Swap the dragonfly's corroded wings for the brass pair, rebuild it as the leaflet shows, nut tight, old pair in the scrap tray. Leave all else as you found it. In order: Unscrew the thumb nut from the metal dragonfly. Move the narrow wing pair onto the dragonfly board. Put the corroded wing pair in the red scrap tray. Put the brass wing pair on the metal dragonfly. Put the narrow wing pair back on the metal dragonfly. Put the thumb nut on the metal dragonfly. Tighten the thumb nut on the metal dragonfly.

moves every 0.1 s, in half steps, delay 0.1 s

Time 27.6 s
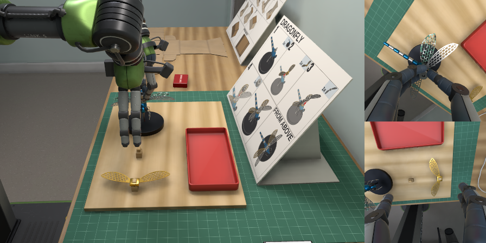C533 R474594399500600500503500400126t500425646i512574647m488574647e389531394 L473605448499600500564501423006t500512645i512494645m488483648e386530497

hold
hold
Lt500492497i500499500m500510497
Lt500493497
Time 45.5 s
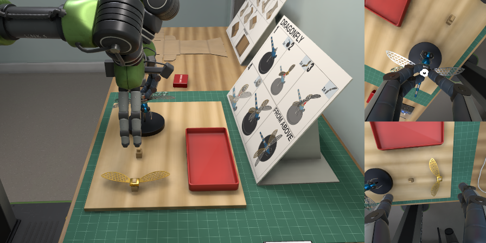C533 R474594399500600500503500400126t500425646i512574647m488574647e389531394 L472604448501600501411502454007t500514645i512487647m488492647e412519487

L497498501500454500500
L497498501500454500500
L497498501498454499500
L497496501498454499500
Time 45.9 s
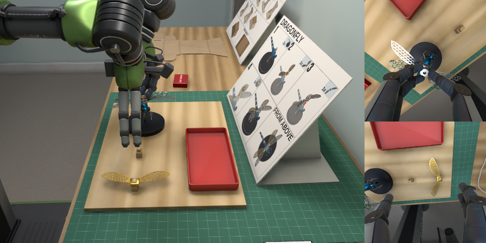C533 R474594399500600500503500400126t500425646i512574647m488574647e389531394 L472604448501600502427502431007t500514645i512487647m488492647e409521490

L497496501498454499500
L497496501500454500500
L497498501500454500500
L497498501500454500500
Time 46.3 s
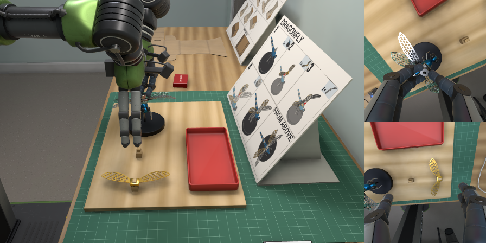C533 R474594399500600500503500400126t500425646i512574647m488574647e389531394 L472604448500600501448501415007t500514645i512487647m488493647e404524492

L499496502498454499500
L499496502498454499500
L499496502499454497500
L499496502501456498500
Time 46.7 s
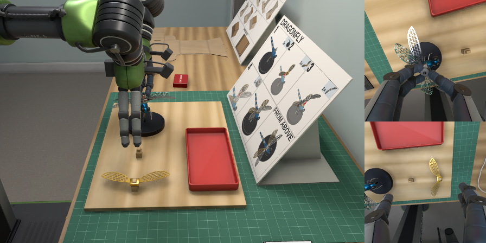C533 R474594399500600500503500400126t500425646i512574647m488574647e389531394 L472604448500600501473501404007t500514645i512488647m488493647e400526494

L499496502501456498500
L499496502500456500500
L499496502498454499500
L499496502498456499500i500501499
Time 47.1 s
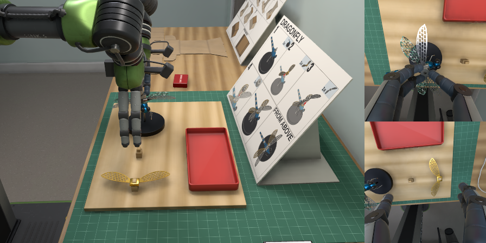C533 R474594399500600500503500400126t500425646i512574647m488574647e389531394 L472604448499600501498501400007t500515645i512488647m488493647e395528495

L499496502499456497500i500501498
L501496503501456498500
L501496503501456498500i500503497
L501496503500456500500i500505497
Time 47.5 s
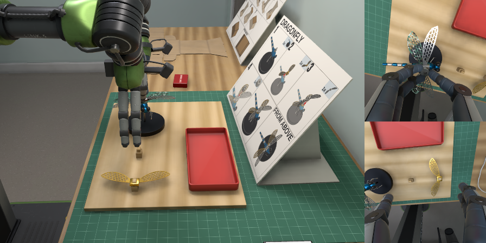C533 R474594399500600500503500400126t500425646i512574647m488574647e389531394 L472604448499600501524501403008t500515645i512487646m488494647e391529497

L501496503500456500500i500506498
L501496503500456500500
L501496503501458498500
L501496503499458497500
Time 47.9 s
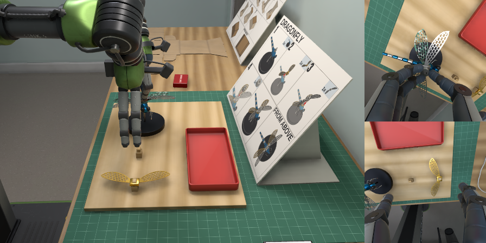C533 R474594399500600500503500400126t500425646i512574647m488574647e389531394 L472604448498600501548501412007t500515645i512488646m488494647e388530497

L501496503499458497500
L501496503501458498500
L501496503501460498500
L501496503500472500500
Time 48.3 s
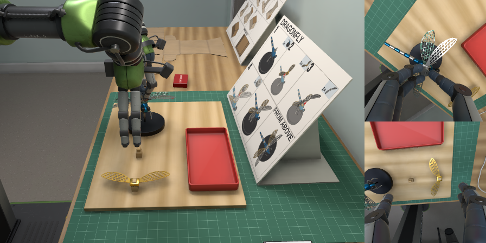C533 R474594399500600500503500400126t500425646i512574647m488574647e389531394 L472604448499600500568501427007t500515645i512488646m488493647e385530498

hold
hold
hold
L501496503501500498500
hold
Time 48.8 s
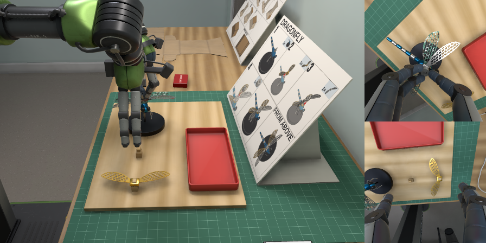C533 R474594399500600500503500400126t500425646i512574647m488574647e389531394 L473604448499600500575501433007t500515645i512488646m488493647e385530498

hold
hold
Lt500496499i500501500m500504498
Lt500501500i500501500m500501500
Lt500502500i500499500m500499500
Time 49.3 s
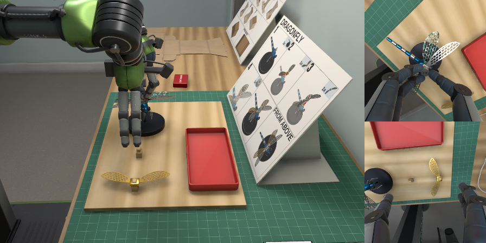C533 R474594399500600500503500400126t500425646i512574647m488574647e389531394 L473604447499600500575501434008t500515645i512487646m488493647e384530498

Lt500503500i500497500m500497500
Lt500503500i500496500m500496500
L500498504t500507500i500492500m500488499
Lt500512500i500488500m500479499
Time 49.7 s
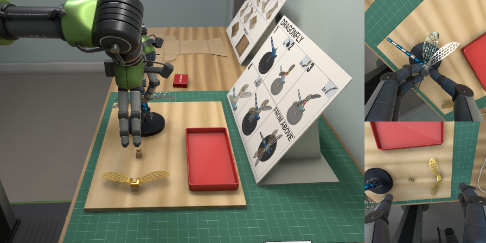C533 R474594399500600500503500400126t500425646i512574647m488574647e389531394 L473604448499600500575501434015t500519645i512484647m488489647e384530498

Lt500509500i500489500m500480499
Lm500489500
Lm500498500
L499498502
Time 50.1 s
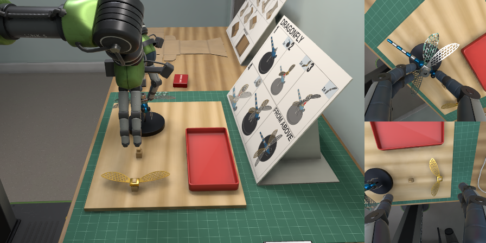C533 R474594399500600500503500400126t500425646i512574647m488574647e389531394 L473604448499600500575501433040t500529645i512473647m488471646e385530498

L501494503
L501494506500512500500
L500494504500536500500
L498498503500560500500
L499498502500574500500
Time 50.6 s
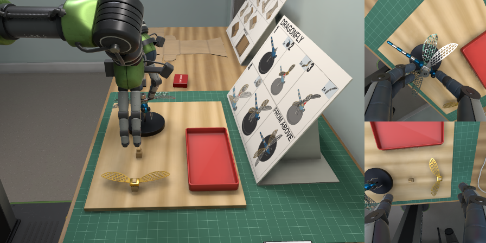C533 R474594399500600500503500400126t500425646i512574647m488574647e389531394 L473603448499600501570501429040t500529645i512472647m488472646e385530498

L499498502499582502500
L500498500499586502500
L498498499497590501500
L498498499497592501500
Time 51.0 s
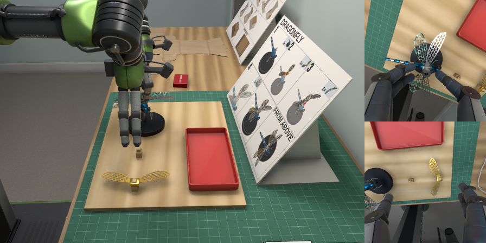C533 R474594399500600500503500400126t500425646i512574647m488574647e389531394 L473603449499600501532501405040t500529645i512472647m488472646e390529497

L499498502497596501500
L499498502499598502500
L499498502499600502500
L498498499499602502500
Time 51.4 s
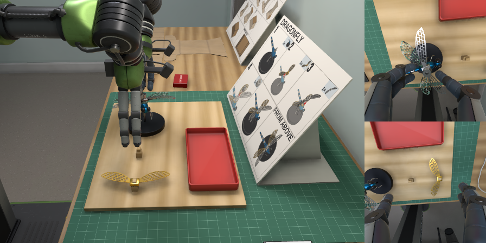C533 R474594399500600500503500400126t500425646i512574647m488574647e389531394 L473603449500600501477501403040t500529645i512472647m488472646e399526495

L498498499499606502500
L498498499499608502500
L498498499499610502500
L498498499499610502500
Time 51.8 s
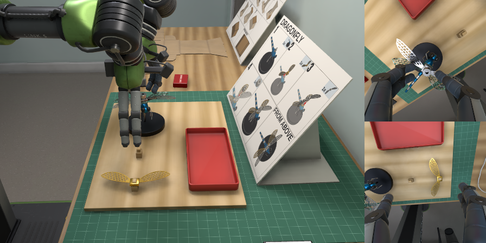C533 R474594399500600500503500400126t500425646i512574647m488574647e389531394 L474603448500600500426500433040t500529645i512472647m488472646e410520490

L497498501499612502500
L497498501500612500500
L496496502500614500500
L497496501500614500500
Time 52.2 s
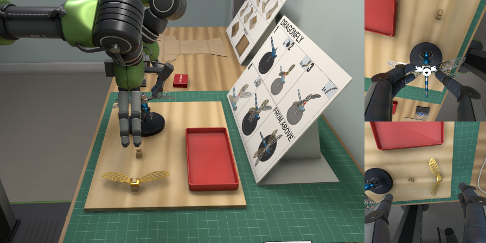C533 R474594399500600500503500400126t500425646i512574647m488574647e389531394 L474604448499600500400499492040t500529645i512472647m488472646e419513483

L496496502502614501500
L497498501502614501500
L494498501502616501500
L497496501499616502500
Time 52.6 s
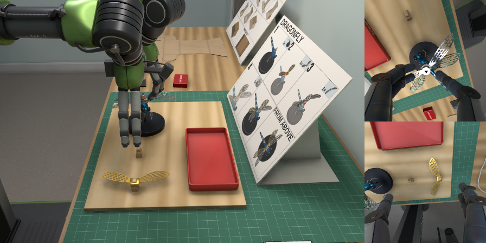C533 R474594399500600500503500400126t500425646i512574647m488574647e389531394 L474603448500600500416499555040t500529645i512472647m488472646e421509476

L496496502499614502500
L496498502500614500500
L496500502500612500500
L496500502500612500500
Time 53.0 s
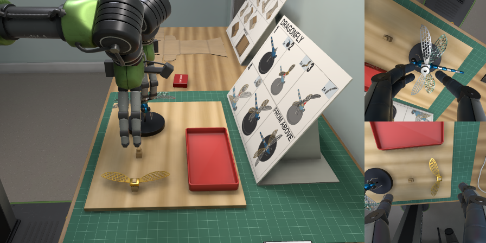C533 R474594399500600500503500400126t500425646i512574647m488574647e389531394 L474603448499600500469500595040t500529645i512472647m488472646e413514476

L496498502500610500500
L496498502498608499500
L496498502498606499500
L496498502498604499500
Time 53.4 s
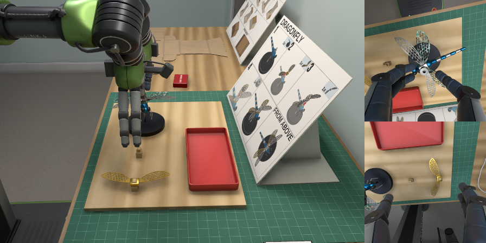C533 R474594399500600500503500400126t500425646i512574647m488574647e389531394 L474603448498600500532500595040t500529645i512472647m488472646e402522480

L496498502499602497500
L497498501498598499500
L499498502498596499500
L499500502498592499500
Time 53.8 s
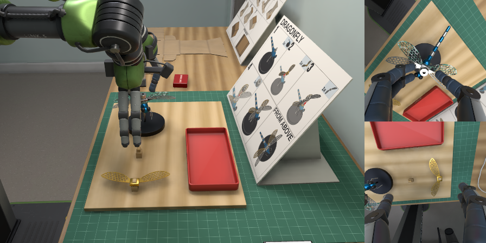C533 R474594399500600500503500400126t500425646i512574647m488574647e389531394 L473603448499600501580501560040t500529645i512472647m488472646e393527487

L498500503498590499500
L498498503498586499500
L498498503498582499500
L499498502498578499500
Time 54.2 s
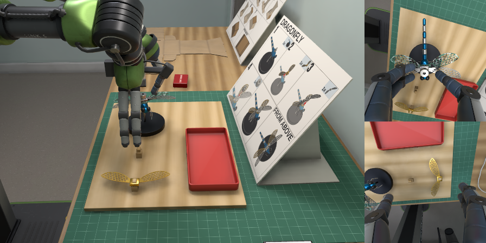C533 R474594399500600500503500400126t500425646i512574647m488574647e389531394 L473603448498600501599502511040t500529645i512472647m488472646e387529493

L502498501498562499500
L503500502498538499500
hold
hold
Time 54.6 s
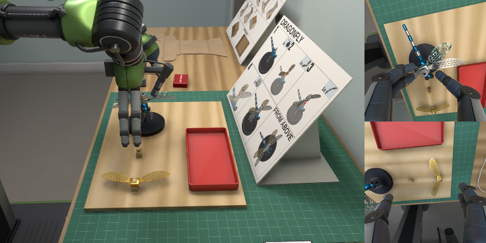C533 R474594399500600500503500400126t500425646i512574647m488574647e389531394 L474603448499600501596501473040t500529645i512472647m488472646e384530496

hold
L497498501500500500500
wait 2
L498500499t500495500i500505500m500504500
L497504498
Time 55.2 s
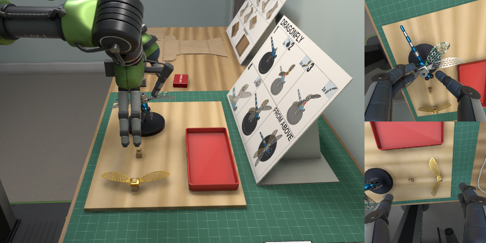C533 R474594399500600500503500400126t500425646i512574647m488574647e389531394 L474603448499600500596501471040t500529645i512472647m488472646e385530496

L496506495t500495500i500505500m500504500
L495506497t500495500i500505500m500504500
L497504498t500497500m500504500
Lm500501500
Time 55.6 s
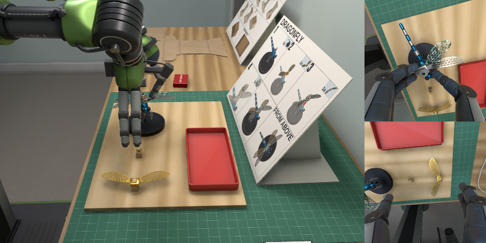C533 R474594399500600500503500400126t500425646i512574647m488574647e389531394 L474604447499600500596501471027t500522645i512479647m488477646e385530496

Lt500491497i500507498m500507498
Lt500498500i500502500m500501500
Lt500501501i500499501m500501501
Li500497501
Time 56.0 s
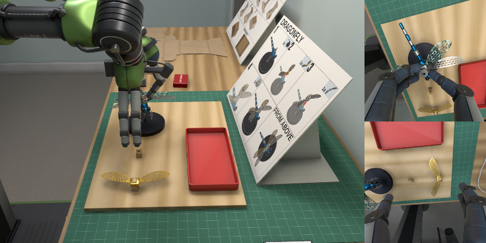C533 R474594399500600500503500400126t500425646i512574647m488574647e389531394 L473604447499600500596501471019t500517644i512483646m488481646e385530496

Lt500497501i500504501m500504501
L499500502t500495500i500505500m500505500
Lt500494500i500506500m500506500
Lt500494500i500506500m500506500
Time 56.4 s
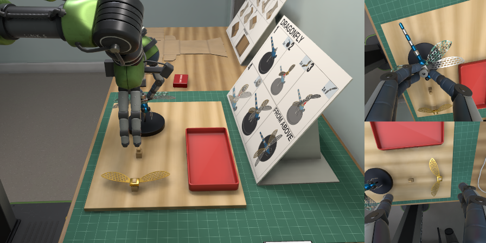C533 R474594399500600500503500400126t500425646i512574647m488574647e389531394 L474605447499600500596501471015t500516646i512485647m488484647e385530496

Lt500495500i500503500m500505500
Lt500495498i500505498m500504498
Lt500486492i500513494m500512494
Lt500478487i500519491m500518491
Lt500480489i500517492m500516493
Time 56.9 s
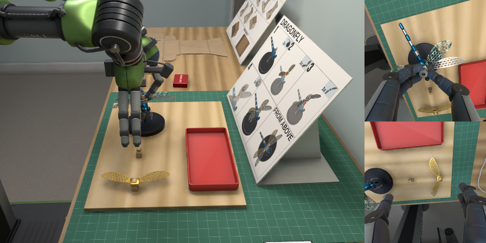C533 R474594399500600500503500400126t500425646i512574647m488574647e389531394 L474605447499600500596501471008t500512645i512487647m488487646e385530496

Lt500477487i500520490m500518491
Lt500476486i500522489m500520491
Lt500475486
L498496503498494499500m500520491
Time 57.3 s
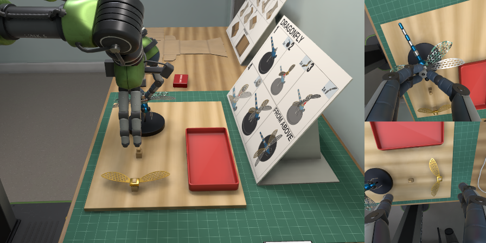C533 R474594399500600500503500400126t500425646i512574647m488574647e389531394 L474605447499600501596501471006t500511644i512488646m488488646e385530496

L498496503498482499500
L498496503498470499500
L497496501500464500500
L497496501501460498500
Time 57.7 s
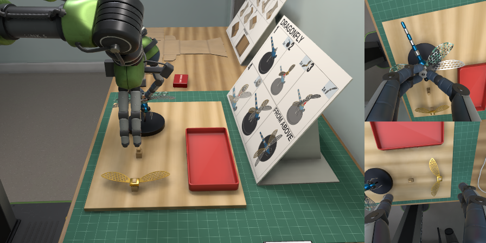C533 R474594399500600500503500400126t500425646i512574647m488574647e389531394 L474605448499600500598501479006t500511644i512488646m488488646e385530495

L497496501501458498500
L497496501499458497500
L497496501498458499500
L497496501500458500500
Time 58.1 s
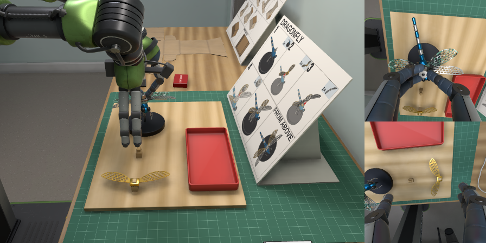C533 R474594399500600500503500400126t500425646i512574647m488574647e389531394 L474605448499600500600501503005t500511644i512490646m488488646e386530494

L499496502500456500500
L499496502500456500500
L499496502500454500500
L497494501500454500500
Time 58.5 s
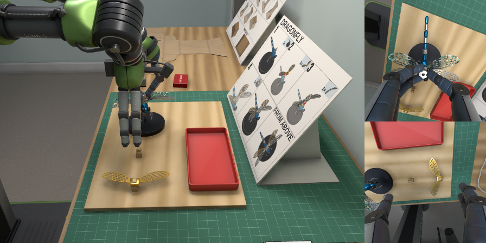C533 R474594399500600500503500400126t500425646i512574647m488574647e389531394 L474605448499600500596501527005t500511644i512490646m488488646e388529492

L497494501501454498500t500476486i500519491m500521490
L497496501501454498500
L497496501500454500500
L497496501500454500500
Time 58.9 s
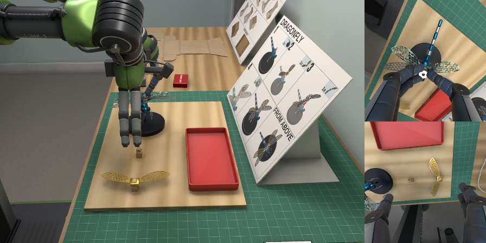C533 R474594399500600500503500400126t500425646i512574647m488574647e389531394 L473605448499600500585501552005t500511644i512490646m488488646e391528489

L497496501500456500500
L497496501500456500500
L497496501500456500500
L497496501500456500500
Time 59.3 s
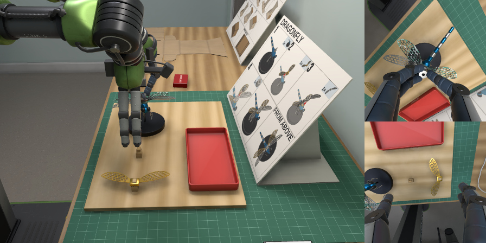C533 R474594399500600500503500400126t500425646i512574647m488574647e389531394 L473605448500600499569501572005t500511644i512490646m488488646e394526486

L497494501500456500500
L497494501500456500500
L497496501500456500500
L497496501500458500500
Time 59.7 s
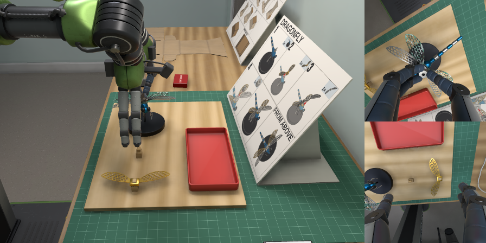C533 R474594399500600500503500400126t500425646i512574647m488574647e389531394 L473605448500600499548501588005t500511644i512490646m488488646e398524483

L497496501500460500500
L497496501500460500500
L498494499500462500500
L498494499500468500500
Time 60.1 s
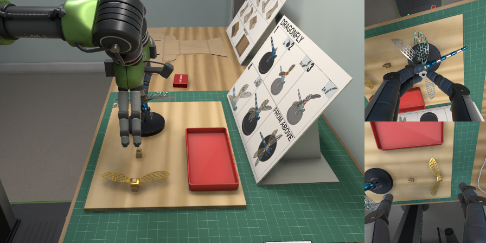C533 R474594399500600500503500400126t500425646i512574647m488574647e389531394 L473605448500600499526501597005t500511644i512490646m488488646e402522481

hold
hold
hold
hold
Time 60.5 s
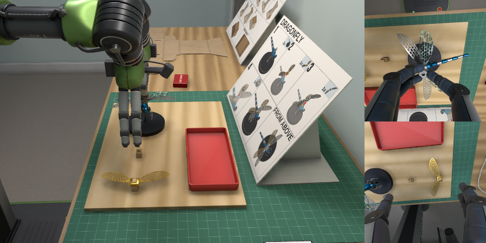C533 R474594399500600500503500400126t500425646i512574647m488574647e389531394 L473605448501600499512501599005t500511644i512490646m488488646e404520479

L497496501500488500500
L497496501500476500500
L499496502500466500500
L499496502500462500500
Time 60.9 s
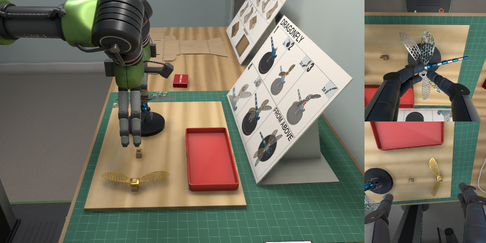C533 R474594399500600500503500400126t500425646i512574647m488574647e389531394 L473605448501600499504501600005t500511644i512490646m488488646e405520479

L497496501500460500500m500522489
L497496501500460500500
L497496501500460500500
L497496501499458502500
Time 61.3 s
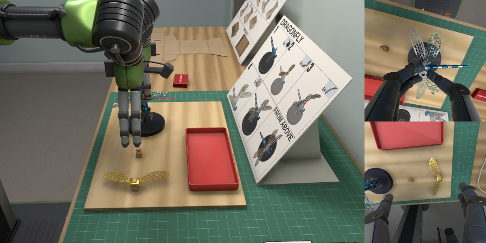C533 R474594399500600500503500400126t500425646i512574647m488574647e389531394 L473605448501600499481501598005t500511644i512490646m488488646e409518477

L497496501499458502500
L498496499500456500500
L496496500502456501500
L498496499502456501500
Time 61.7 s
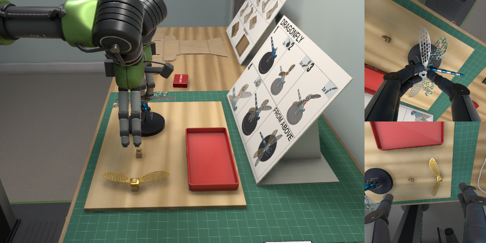C533 R474594399500600500503500400126t500425646i512574647m488574647e389531394 L473605448501600499458501591005t500511644i512490646m488488646e412515476

L497496501500456500500
L498496499500456500500
L497496501500454500500
L497496501499454502500
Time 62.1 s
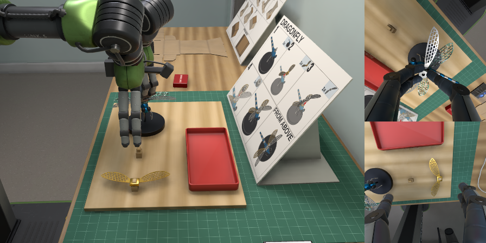C533 R474594399500600500503500400126t500425646i512574647m488574647e389531394 L473605448501600500436500577005t500511644i512490646m488488646e416513476

L497496501499454502500
L497496501500454500500
L497496501500454500500
L497496501500454500500
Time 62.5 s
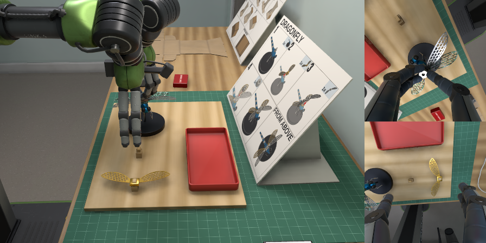C533 R474594399500600500503500400126t500425646i512574647m488574647e389531394 L473605448500600500418500557005t500511644i512490646m488488646e419511476

L497496501500456500500
L500494500500456500500
L499494502500454500500
L499494502500454500500
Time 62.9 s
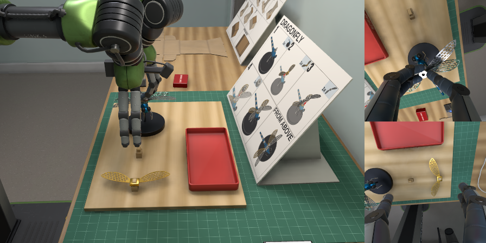C533 R474594399500600500503500400126t500425646i512574647m488574647e389531394 L473605447500600501406500534005t500511644i512490646m488488646e420511478

L496496502500454500500
L497496501500456500500
L497496501499456502500
L499496502497456501500
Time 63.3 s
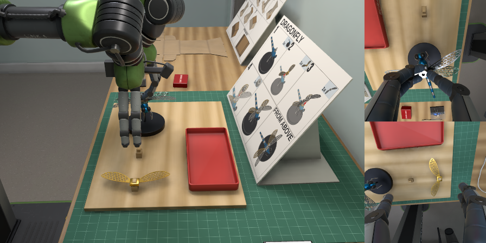C533 R474594399500600500503500400126t500425646i512574647m488574647e389531394 L473605447500600501400500508005t500511644i512490646m488488646e419512480

L499496502498456499500
L499496502500456500500
L499496502500458500500
L499496502500458500500
